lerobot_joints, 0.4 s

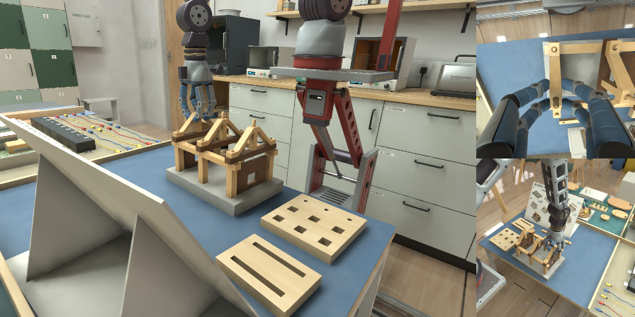R joints 18 43 124 2 13 -107, 589 -137 183, -1 1 -100, 5 100 1, 13, tips 18 -14 146, 18 15 147, -18 15 146, -18 -14 146. Torso joints 571. Base. Camera 1093 470 356, -70 -62 -36, -67 74 3
{"j1.pos": 18.4, "j2.pos": 43.4, "j3.pos": 124.1, "j4.pos": 1.6, "j5.pos": 13.2, "j6.pos": -107.3, "grip.pos": 10, "thumb_x.pos": 18.5, "thumb_y.pos": -14.3, "thumb_z.pos": 146.0, "index_x.pos": 18.4, "index_y.pos": 14.6, "index_z.pos": 146.5, "middle_x.pos": -18.4, "middle_y.pos": 15.2, "middle_z.pos": 145.7, "ring_x.pos": -18.4, "ring_y.pos": -13.8, "ring_z.pos": 146.4, "t1.pos": 570.8, "forward.pos": 0.0, "left.pos": 0.0, "turn_left.pos": 0.0}

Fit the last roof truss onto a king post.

{"j1.pos": 18.4, "j2.pos": 43.5, "j3.pos": 124.1, "j4.pos": 1.6, "j5.pos": 13.2, "j6.pos": -107.4, "grip.pos": 17, "thumb_x.pos": 18.5, "thumb_y.pos": -20.0, "thumb_z.pos": 145.6, "index_x.pos": 18.4, "index_y.pos": 20.5, "index_z.pos": 146.4, "middle_x.pos": -18.4, "middle_y.pos": 20.9, "middle_z.pos": 145.6, "ring_x.pos": -18.4, "ring_y.pos": -19.7, "ring_z.pos": 146.2, "t1.pos": 570.7, "forward.pos": 0.0, "left.pos": 0.0, "turn_left.pos": 0.0}
